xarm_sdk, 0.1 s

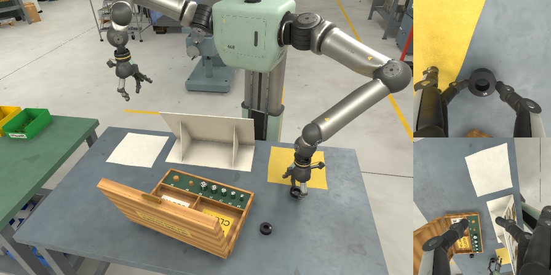R 499 -321 381, 0 0 -100, -99 -13 0, 49, tips 0 -34 145, 23 102 129, 0 33 147, -23 102 129. L 349 368 33, 0 0 -100, 75 66 0, 46, tips 0 33 145, 23 -84 143, 0 -31 146, -23 -85 143. Base. Camera 1169 538 919, -64 -47 -61, -55 83 -7
right.set_servo_cartesian([499.0, -320.6, 381.4, -180.0, 0.1, -82.2])
right.set_gripper_position(329)
right.move_thumb(0.0, -34.0, 144.7)
right.move_index(23.0, 102.4, 129.4)
right.move_middle(0.0, 32.5, 146.5)
right.move_ring(-23.0, 102.4, 129.4)
left.set_servo_cartesian([349.4, 368.1, 32.5, -179.8, -0.1, 131.2])
left.set_gripper_position(312)
left.move_thumb(0.0, 33.1, 144.7)
left.move_index(23.0, -84.3, 142.8)
left.move_middle(0.0, -30.9, 146.4)
left.move_ring(-23.0, -84.7, 142.7)
base.move(0.0, 0.0, 0.0)

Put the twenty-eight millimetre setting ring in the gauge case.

right.set_servo_cartesian([498.4, -320.5, 381.6, -179.9, 0.1, -82.2])
right.set_gripper_position(330)
right.move_thumb(0.0, -34.1, 144.7)
right.move_index(23.0, 102.4, 129.5)
right.move_middle(0.0, 32.8, 146.6)
right.move_ring(-23.0, 102.4, 129.5)
left.set_servo_cartesian([352.8, 362.6, 63.6, -180.2, -0.4, 131.2])
left.set_gripper_position(213)
left.move_thumb(0.0, 12.5, 138.9)
left.move_index(23.0, -84.6, 142.5)
left.move_middle(0.0, -0.1, 135.6)
left.move_ring(-23.0, -88.9, 140.2)
base.move(0.1, -0.1, 0.0)
